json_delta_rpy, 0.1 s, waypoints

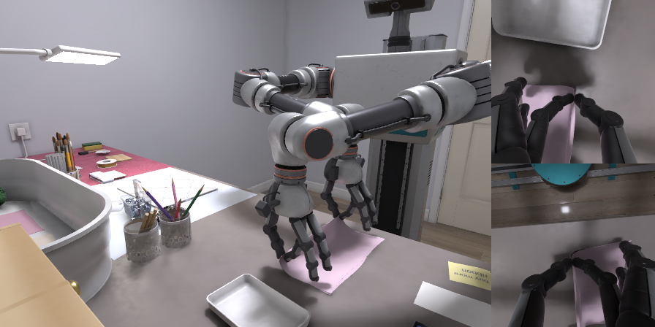R 469 33 43, 0 0 -100, 1 100 0, 0, tips 0 -10 145, 23 77 145, 0 6 146, -23 77 145. L 709 34 42, 6 0 -100, -1 -100 0, 0, tips 0 10 146, 23 -78 145, 0 -5 148, -23 -79 145. Base. Camera 1150 335 373, -71 -65 -27, -67 74 -1

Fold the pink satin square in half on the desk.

{"right": {"position": {"x": 0.1, "y": -4.9, "z": -5.3}, "rotation": {"roll": -0.1, "pitch": 0.0, "yaw": 0.5}, "grip": 0.01, "thumb": {"thumb_x": 0.0, "thumb_y": 27.3, "thumb_z": -16.3}, "index": {"index_x": 0.0, "index_y": 0.5, "index_z": -0.1}, "middle": {"middle_x": 0.0, "middle_y": -39.4, "middle_z": -29.3}, "ring": {"ring_x": 0.0, "ring_y": 0.5, "ring_z": -0.1}}, "left": {"position": {"x": -0.1, "y": -5.6, "z": -5.7}, "rotation": {"roll": 0.0, "pitch": 0.4, "yaw": 0.4}, "thumb": {"thumb_x": 0.0, "thumb_y": -29.5, "thumb_z": -18.6}, "index": {"index_x": 0.0, "index_y": -0.1, "index_z": 0.6}, "middle": {"middle_x": 0.0, "middle_y": 42.4, "middle_z": -32.4}, "ring": {"ring_x": 0.0, "ring_y": -0.1, "ring_z": 0.0}}, "base": {"forward": -0.1, "left": 0.1, "turn_left": 0.0}}
